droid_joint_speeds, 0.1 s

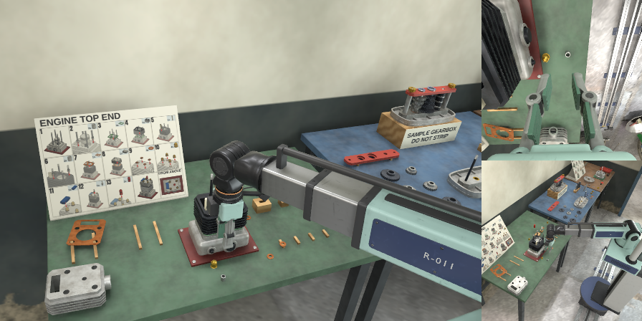R joints -30 84 82 87 0 -84 120, 592 313 138, 0 0 -100, -100 0 0, 28. Torso joints 698. Base. Camera -109 606 850, 77 -35 -54, -36 -93 8

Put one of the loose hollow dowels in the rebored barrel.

[-0.01, -0.33, 0.016, 0.016, 0.00, 0.33, 0.01, 0.71, 0.000, 0.000, 0.000, 0.00]
